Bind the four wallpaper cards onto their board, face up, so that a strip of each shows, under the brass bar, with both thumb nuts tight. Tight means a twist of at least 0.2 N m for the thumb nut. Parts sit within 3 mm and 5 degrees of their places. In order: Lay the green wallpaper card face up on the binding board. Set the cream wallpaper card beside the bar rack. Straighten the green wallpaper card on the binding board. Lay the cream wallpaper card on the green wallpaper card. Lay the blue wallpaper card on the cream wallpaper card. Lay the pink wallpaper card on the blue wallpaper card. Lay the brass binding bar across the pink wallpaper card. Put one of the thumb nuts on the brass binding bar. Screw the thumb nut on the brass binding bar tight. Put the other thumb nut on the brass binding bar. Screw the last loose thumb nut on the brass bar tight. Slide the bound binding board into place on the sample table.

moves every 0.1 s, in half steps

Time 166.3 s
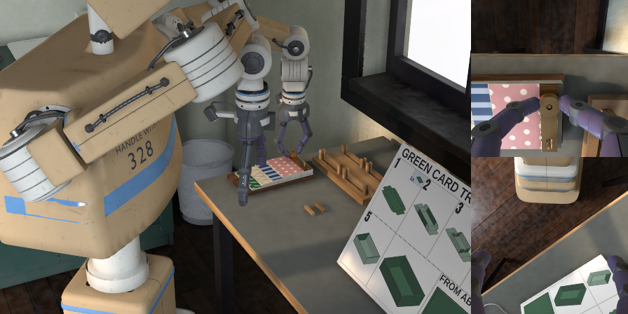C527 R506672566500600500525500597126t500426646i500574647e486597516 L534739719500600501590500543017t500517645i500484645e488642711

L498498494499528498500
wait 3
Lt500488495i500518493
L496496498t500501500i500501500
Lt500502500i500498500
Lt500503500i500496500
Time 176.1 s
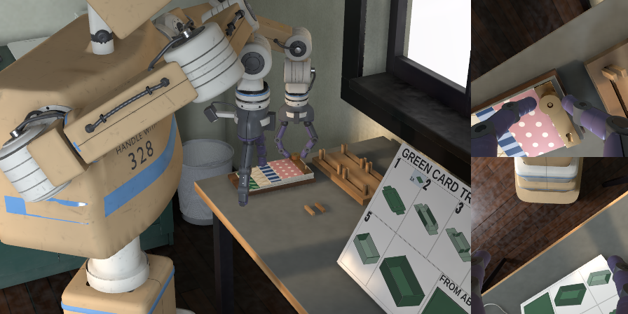C527 R506672566500600500525500597126t500426646i500574647e486597516 L535738715500600500600500496026t500521646i500479646e489643711

Lt500496500i500504500
Lt500496500i500504500
Lt500501500i500504500
Lt500502500i500504500
L496496498502502499500t500496499i500504499
L496498498500512497500t500486495i500516493
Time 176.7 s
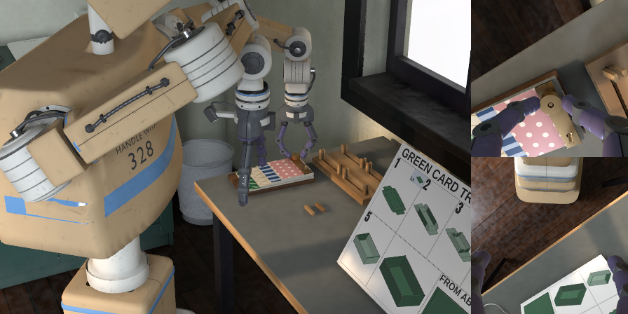C527 R506672566500600500525500597126t500426646i500574647e486597516 L535738715500600501600500495021t500520646i500483646e489642711

L499502498499522498500t500477490i500528485
L496500498500526500500t500474487i500535479
L496498498500524500500t500475488i500534480
L496498498500514500500
L496498498500506500500i500534481
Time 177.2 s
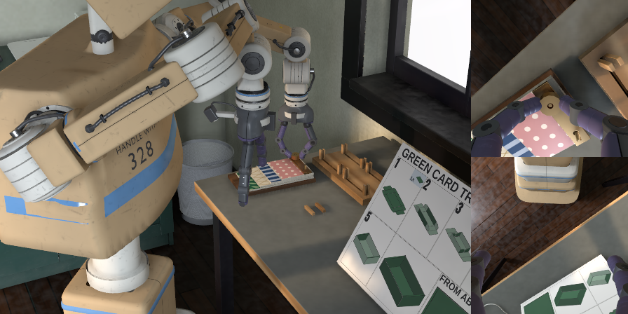C527 R506672566500600500525500597126t500426646i500574647e486597516 L535739715501600500597499478017t500518645i500485645e489642711

hold
hold
L497498500500512500500
L497498500500524500500
L497498500500528500500
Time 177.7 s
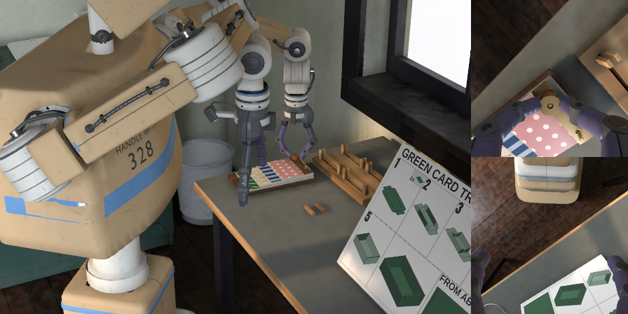C527 R506672566500600500525500597126t500426646i500574647e486597516 L535739715501600500595499470017t500518645i500485645e489642711

L497498500500524500500
L497498500500516500500
hold
hold
L497498500502512499500
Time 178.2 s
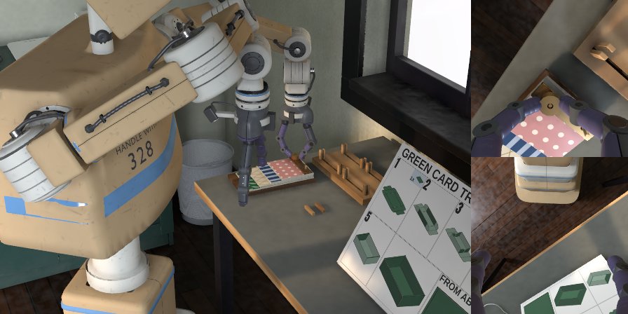C527 R506672566500600500525500597126t500426646i500574647e486597516 L535739715501600499591499459017t500518645i500484645e489643711

L497498500502524499500
L497498500501528502500
L497498500501524502500
L497498500500516500500
hold
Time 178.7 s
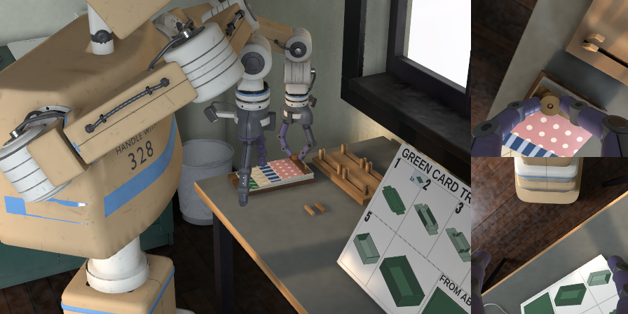C527 R506672566500600500525500597126t500426646i500574647e486597516 L536739716500600500582500443017t500518645i500484645e489643711

hold
L496498498502512499500
L496498498502524499500
L496498498500528500500
L497498500500524500500
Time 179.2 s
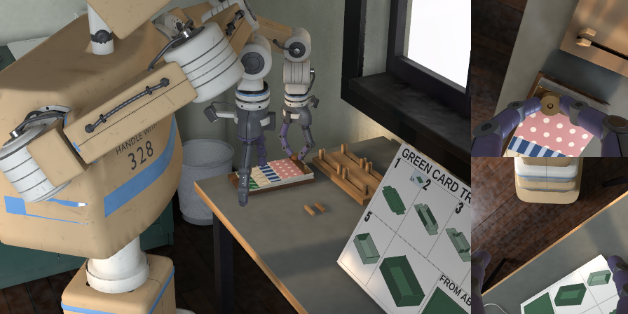C527 R506672566500600500525500597126t500426646i500574647e486597516 L536739716501600500574499433017t500518645i500484645e489642711

L497498500500516500500
hold
hold
L496498498500512500500
L496498498500524500500
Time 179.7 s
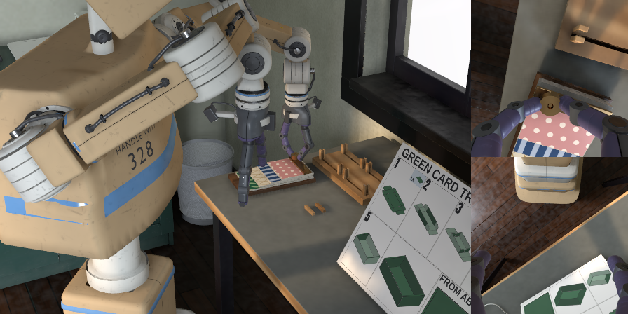C527 R506672566500600500525500597126t500426646i500574647e486597516 L536739716501600499567499426017t500518645i500484645e489642711

L496498498500528500500
L496498498502526499500
L496498498502516499500
L496498498500508500500
hold
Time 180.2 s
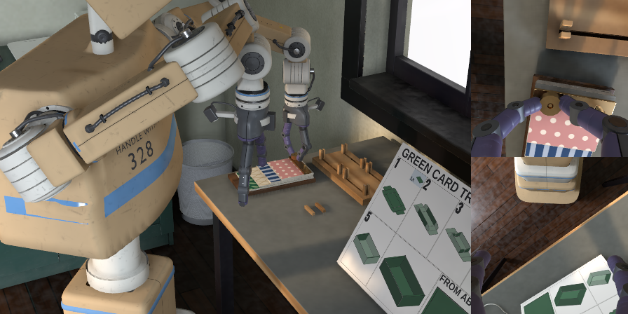C527 R506672566500600500525500597126t500426646i500574647e486597516 L536739716501600499555499416017t500518645i500484645e489642711

hold
L496498498501514502500
L496498498501524502500
L496498498500528500500
L497498500500526500500
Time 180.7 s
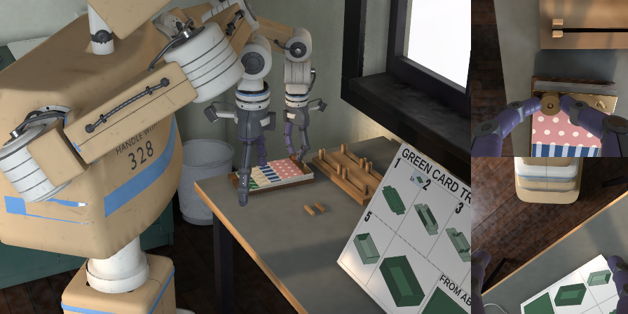C527 R506672566500600500525500597126t500426646i500574647e486597516 L536739716500600499544499410017t500518645i500484645e489643711

L496498501502518499500
hold
L496498498
hold
hold
L497500500500504500500
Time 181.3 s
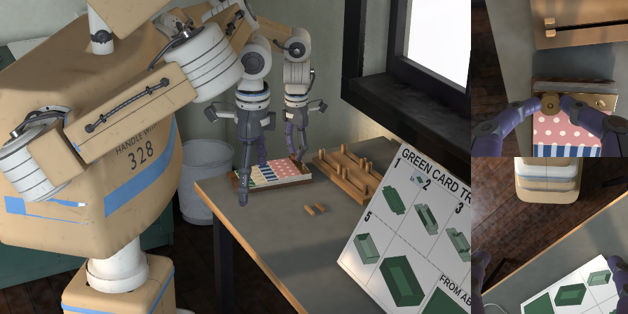C527 R506672566500600500525500597126t500426646i500574647e486597516 L536739716501600500537500407017t500518645i500484645e489642711

L496502498500510500500
L497502497500516500500
L497502497500520500500
L497502497500514500500t500475487i500533482
hold
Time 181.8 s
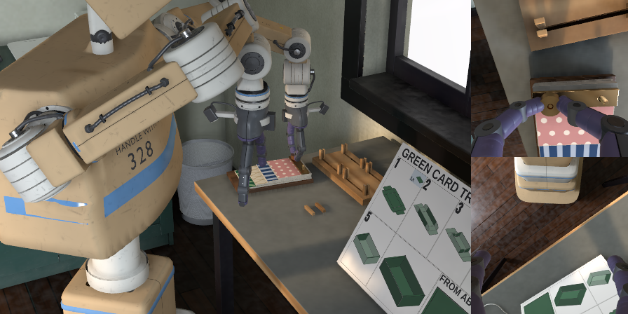C527 R506672566500600500525500597126t500426646i500574647e486597516 L536739716501600500527499404010t500514644i500488644e489643711

Lt500478489i500531482
hold
Lt500484493i500523488
Lt500496499i500507498
Lt500506501i500493501
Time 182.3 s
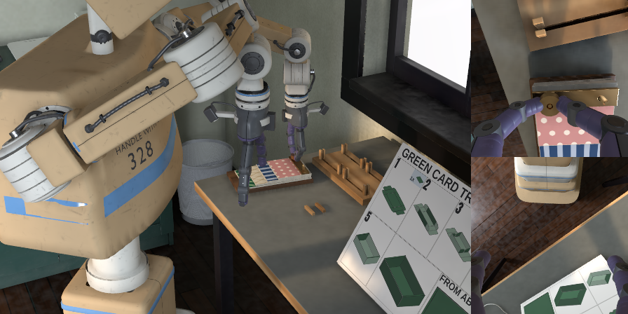C527 R506672566500600500525500597126t500426646i500574647e486597516 L536739716501600500526499404012t500515644i500486644e489643711

L497500500t500511502i500488502
Lt500511502i500488502
hold
Li500496501
hold
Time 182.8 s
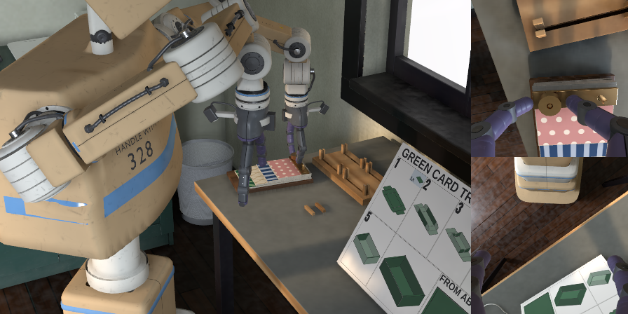C527 R506672566500600500525500597126t500426646i500574647e486597516 L536739716501600499526499403037t500527646i500474647e489642711

hold
L497500500
L497496500
L497492497
L497484497
L497472497
L496462493500496500500
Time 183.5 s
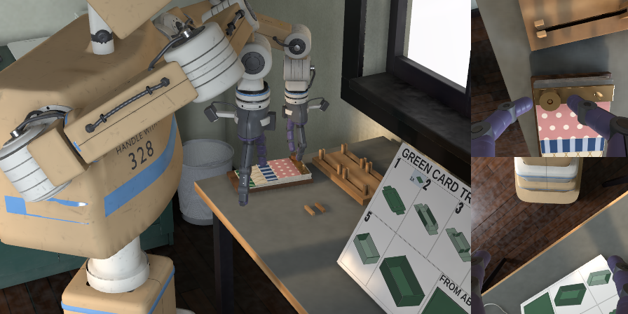C527 R506672566500600500525500597126t500426646i500574647e486597516 L536736716501600499526499403038t500527646i500473647e489641711

L494456465500478500500
L493456433500454500500
L496456402500424500500
L500458385500402500500
L505466385498400501500e535520483
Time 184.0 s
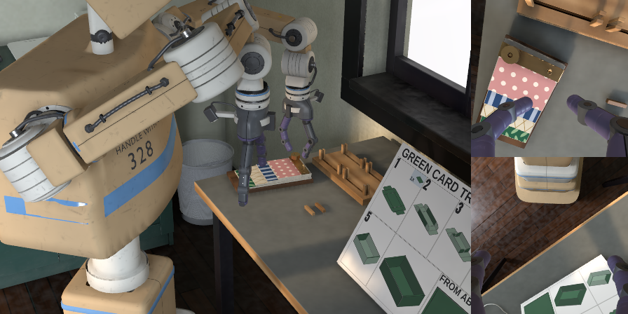C527 R506672566500600500525500597126t500426646i500574647e486597516 L535725695501600501575499434038t500527646i500473647e488638712

L510478400498414501500e546516477
L517484399498416501500e558506469
L528486390498412501500e576496457
L540488380498402501500e590490440
L553494380500396500500e597484423
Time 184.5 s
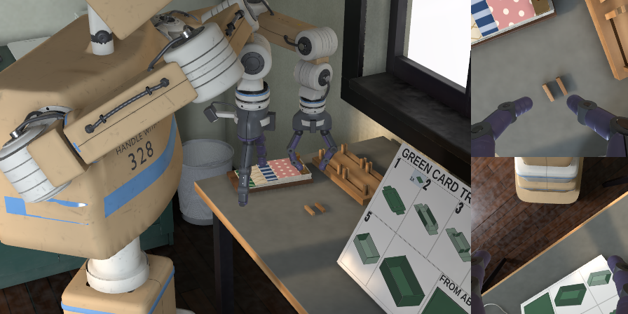C527 R506672566500600500525500597126t500426646i500574647e486597516 L541722669501600500600499499038t500527646i500473647e504639702

L562506387500394500500e593478411
L574520398500390500500e588478400
L580530412500394500500e580486390
L586538422500406497500e565508388
L587540432500426497500
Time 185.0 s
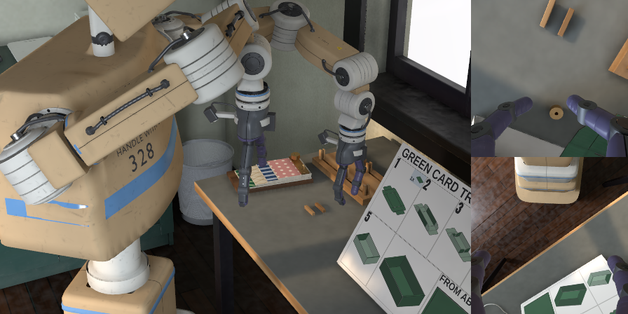C527 R506672566500600500525500597126t500426646i500574647e486597516 L564730642499600501556499583038t500527646i500473647e526636676

L572540452499458498500
L551538470
L525520487499496496500
hold
hold
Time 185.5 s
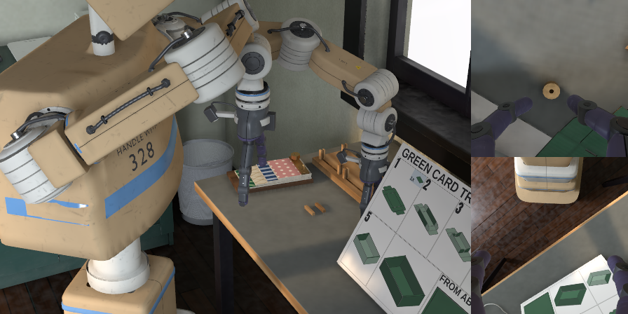C527 R506672566500600500525500597126t500426646i500574647e486597516 L574736637500600500545499589038t500527646i500473647e531642660

hold
L497498500
hold
L497512500501500502500
L497530500
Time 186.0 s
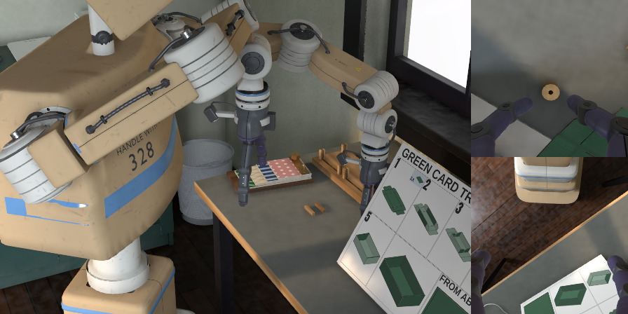C527 R506672566500600500525500597126t500426646i500574647e486597516 L574738637500600501545499589038t500527646i500473647e531642659

L497536500
L497530500
L498522501
L497516500
L497510500
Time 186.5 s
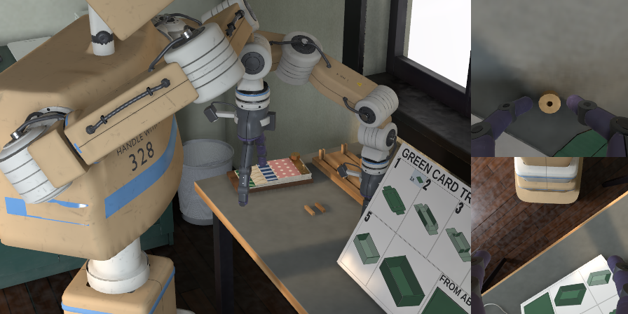C527 R506672566500600500525500597126t500426646i500574647e486597516 L574746637499600501545499589038t500527646i500473647e530648655

L497504500
hold
hold
Lt500497500i500503500
L496494495t500495500i500505500
L496494495500498500500t500495500i500505500
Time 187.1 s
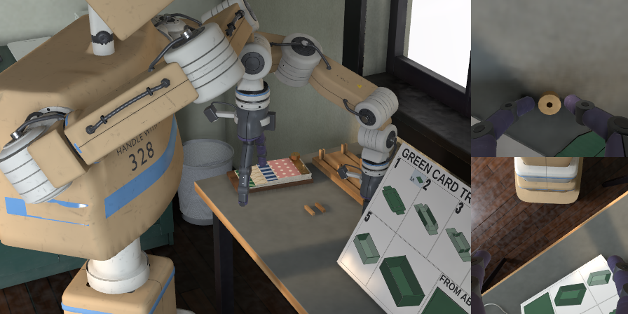C527 R506672566500600500525500597126t500426646i500574647e486597516 L575746637500600501545499589031t500524646i500477647e530649654

Lt500495500i500505500
Lt500495500i500505500
L496494501t500495500i500505500
L496490501t500495500i500505500
L496484498t500499499i500502499
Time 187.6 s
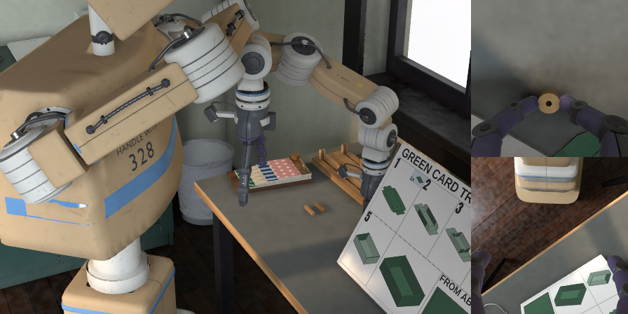C527 R506672566500600500525500597126t500426646i500574647e486597516 L575746637500600501544499590021t500518647i500481647e530648654

L496474498t500494497i500510496
L492468506500498500500t500489495i500518492
L477468535500484500500t500486494i500521491
L459472566500464500500
L445478596500432500500
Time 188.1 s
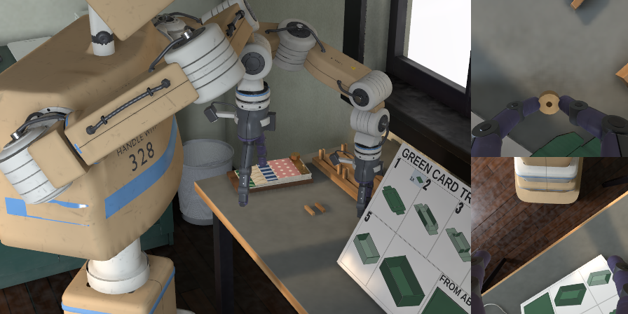C527 R506672566500600500525500597126t500426646i500574647e486597516 L570739646500600501528499596018t500517645i500483646e529644666

L437482611500404500500t500487495e451494615
L438484615500390500500e443494606
L438482615498386501500e437494595
L441482610498386501500e433494582
L440480608500382500500e433490572
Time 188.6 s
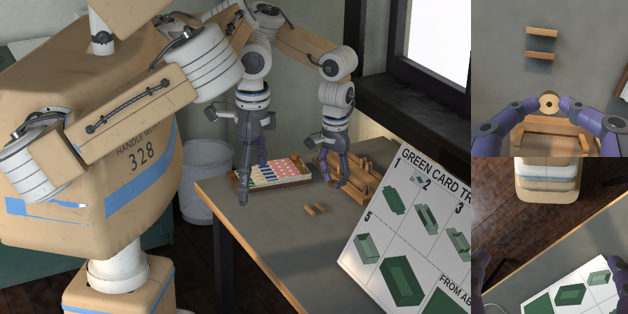C527 R506672566500600500525500597126t500426646i500574647e486597516 L556736676500600500436500576018t500517645i500483646e513642694

L444484597500384500500
L447484589500384500500
L454488576498384501500
L464486562498386501500
L472488547500386500500
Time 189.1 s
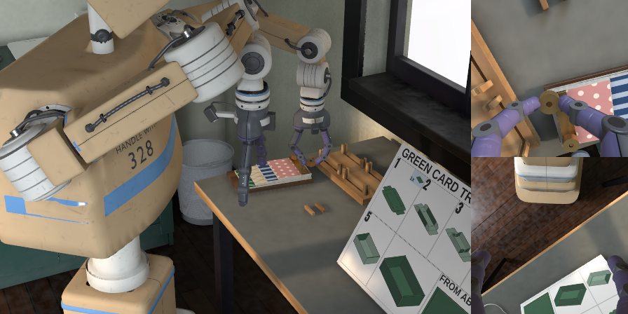C527 R506672566500600500525500597126t500426646i500574647e486597516 L544733697500600499401500484018t500517645i500483646e497640707

L476490533501394502500
L480498522501410502500
L488504513500436500500
L492504506500466500500
L496500501502488499500
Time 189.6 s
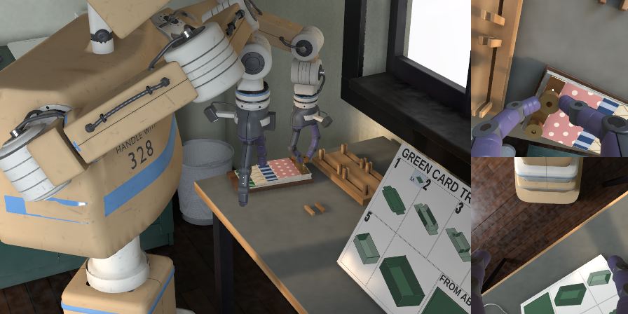C527 R506672566500600500525500597126t500426646i500574647e486597516 L541733702499600499427499432018t500517645i500483646e494639709

hold
L496496498
hold
hold
L497498497
L496500495
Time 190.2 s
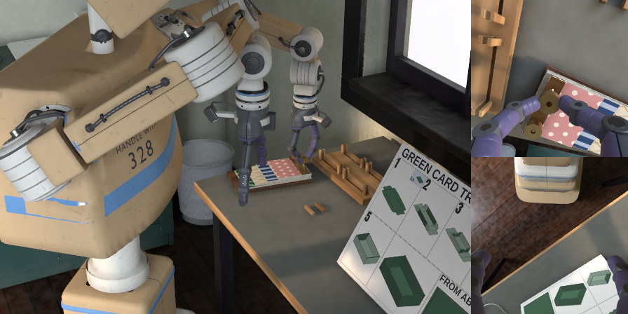C527 R506672566500600500525500597126t500426646i500574647e486597516 L541734702500600500427500431018t500517645i500483646e493639709

L495502497
L495502497
L496502498
L497504497
L497504497
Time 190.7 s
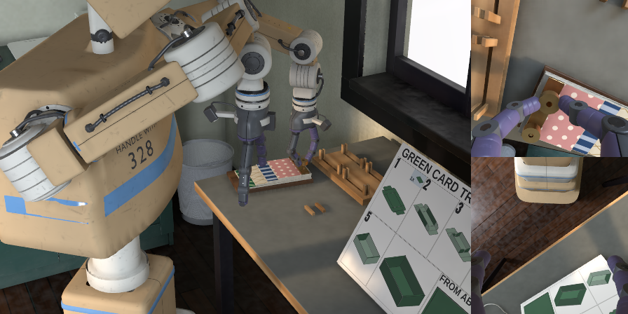C527 R506672566500600500525500597126t500426646i500574647e486597516 L540735702500600500427500431018t500517645i500483646e493640709

L497502497
L496500498
hold
hold
hold
L499500498t500488496i500519493
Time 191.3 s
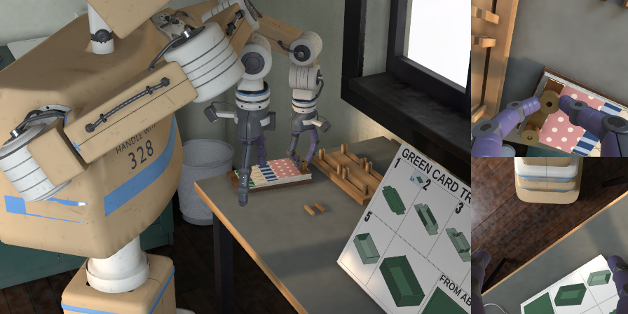C527 R506672566500600500525500597126t500426646i500574647e486597516 L540736702500600500427500431018t500517645i500483646e494640709

L499502498i500518493
L499502498t500489496i500517494
L499500498500504500500i500516494
L499498498500526500500
L499496498500556500500
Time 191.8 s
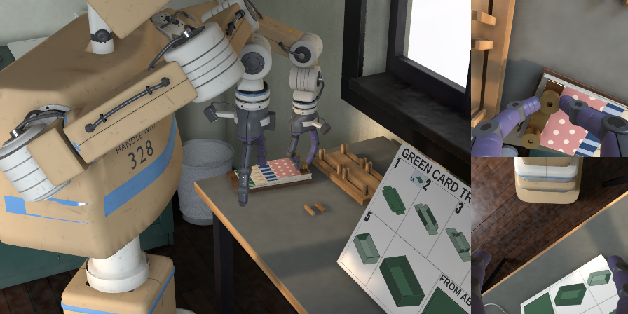C527 R506672566500600500525500597126t500426646i500574647e486597516 L540737702500600500423499437018t500518646i500483646e494640709

L499496498500588500500t500489496i500515494
L499498498500612500500
L499498498500624500500
L499498498500626500500
L500498497500626500500e507494496
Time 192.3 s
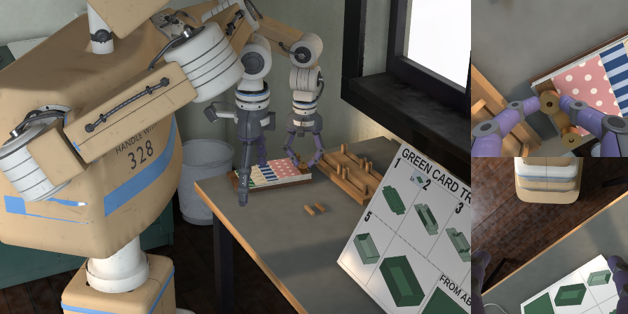C527 R506672566500600500525500597126t500426646i500574647e486597516 L541737701499600500403499526018t500518646i500483646e494640708

L500498497500628500500
L500496497500628500500
L499496498500626500500
L499496498500626500500
L499496498500626500500
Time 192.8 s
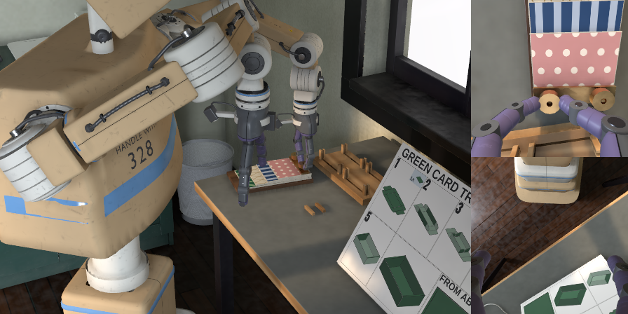C527 R506672566500600500525500597126t500426646i500574647e486597516 L541737700499600500481499598018t500518646i500483646e495639708

L499496498500628500500
L500496497500628500500
L497496497500624500500
L497496497500628500500
L497496497499626498500
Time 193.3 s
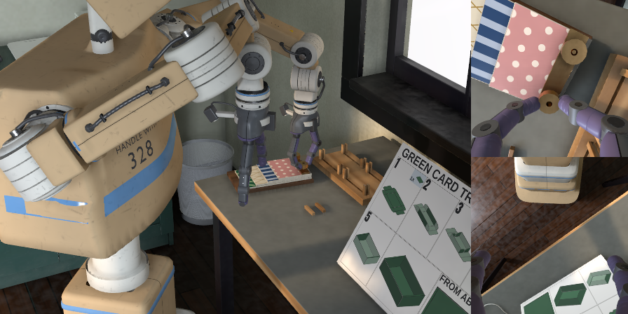C527 R506672566500600500525500597126t500426646i500574647e486597516 L540737700500600501573500568018t500517646i500483646e495639708

L497496497499626498500e504494499
L496496498502626499500e506492498
L496496498502628499500
L496498498500626500500
L496498498500626500500
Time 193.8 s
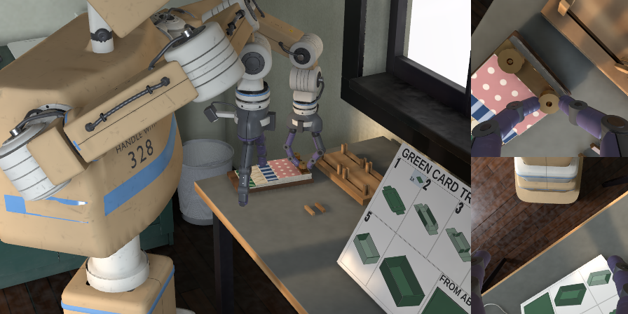C527 R506672566500600500525500597126t500426646i500574647e486597516 L540737701501600500588500452018t500517646i500483646e495638708

L496496498500624500500
L496496498500624500500
L496496498500624500500
L496496498500620500500
L497496500500576500500
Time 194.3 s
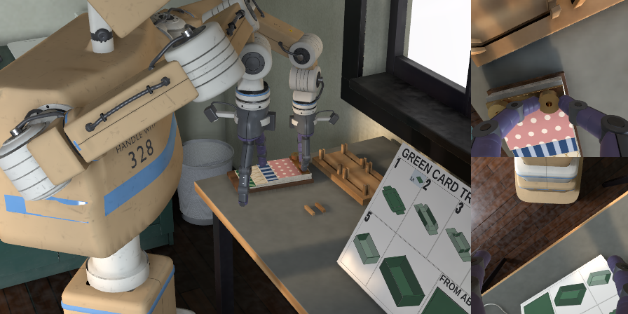C527 R506672566500600500525500597126t500426646i500574647e486597516 L540737701500600500497500400018t500517646i500483646e495638708

L497496500500530500500
hold
hold
L496496498500498500500t500492497i500512496
L496496498500494500500t500497499i500504499
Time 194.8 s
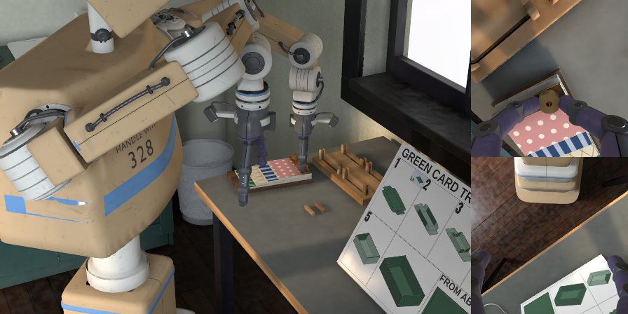C527 R506672566500600500525500597126t500426646i500574647e486597516 L540737702500600500485500401018t500517646i500483646e495638708

L496496498500474500500t500501500i500499500
L497494500500450500500t500503500i500497500
L499494498500420500500t500505500i500495500
L499494498500396500500t500507500i500494500
L499494498500380500500
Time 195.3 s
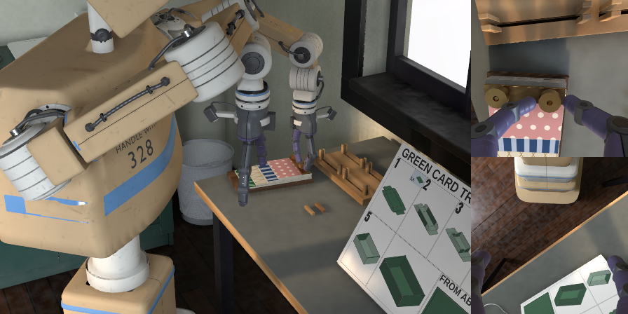C527 R506672566500600500525500597126t500426646i500574647e486597516 L539737701500600499547499412031t500524646i500477647e495638708

L500494500502378499500t500503500
L499496498502378499500
L500496497500376500500
L499496498500376500500
L499496498500376500500
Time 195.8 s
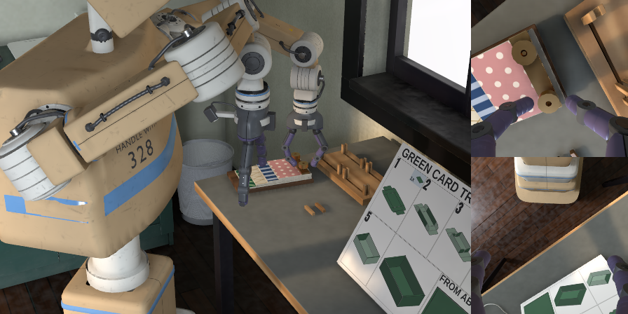C527 R506672566500600500525500597126t500426646i500574647e486597516 L540737701500600500600500490035t500526646i500475647e495639708

L497498500500380500500
L497498500500380500500
L497496497500378500500
L497494497500378500500e506498498
L496496498500378500500e506496498
